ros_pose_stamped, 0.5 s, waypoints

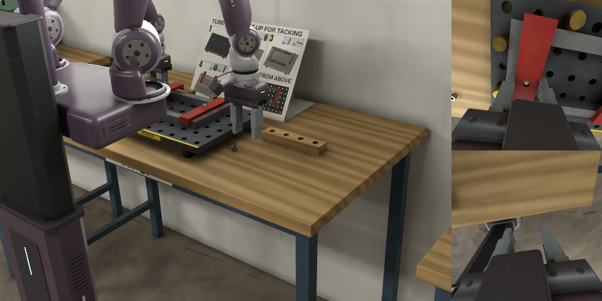R 241 -346 1032, -1 1 -100, 0 -100 -1, 48. L 468 197 958, 0 0 -100, -1 -100 0, 40. Base. Camera -758 -1143 1603, 68 59 -44, 63 -77 -5
right_pose: {position: {x: 0.2409, y: -0.3464, z: 1.0322}, orientation: {x: -1.000, y: 0.002, z: 0.005, w: 0.004}}
right_gripper: {position: 0.0476}
left_pose: {position: {x: 0.4680, y: 0.1975, z: 0.9578}, orientation: {x: -1.000, y: 0.004, z: 0.000, w: 0.002}}
left_gripper: {position: 0.0397}
base: {forward: 0.0000, left: 0.0000, turn_left: 0.000}

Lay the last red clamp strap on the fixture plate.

right_pose: {position: {x: 0.2407, y: -0.3463, z: 1.0323}, orientation: {x: -1.000, y: 0.002, z: 0.004, w: 0.004}}
left_pose: {position: {x: 0.4682, y: 0.1974, z: 0.9474}, orientation: {x: -1.000, y: 0.004, z: -0.001, w: 0.002}}
left_gripper: {position: 0.0295}
